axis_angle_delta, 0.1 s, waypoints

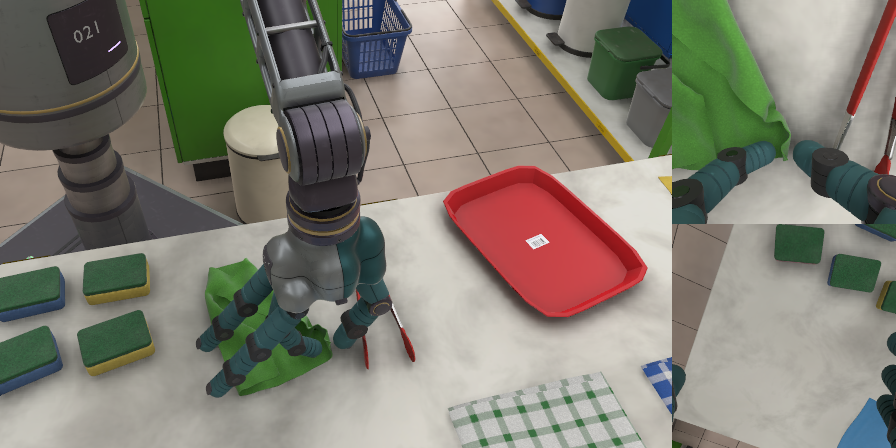R 522 -663 276, 0 0 -100, 34 94 0, 202, tips 0 -119 232, 37 116 235, 0 116 235, -37 116 235. L 826 -238 32, 2 -2 -100, 64 77 0, 17, tips 0 24 232, 37 -163 208, 0 -21 235, -37 -162 209. Camera 1102 -658 797, -37 58 -72, 85 53 0

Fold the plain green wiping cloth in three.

right position: 0.0 0.0 0.0; thumb: 0.0 0.0 0.0; index: 0.0 0.0 0.0; middle: 0.0 0.0 0.0; ring: 0.0 0.0 0.0
left position: 0.0 0.0 -0.1; gripper: 1.8; thumb: 0.0 0.0 0.1; index: 0.0 -0.3 -0.3; middle: 0.0 0.0 0.0; ring: 0.0 -0.3 -0.3
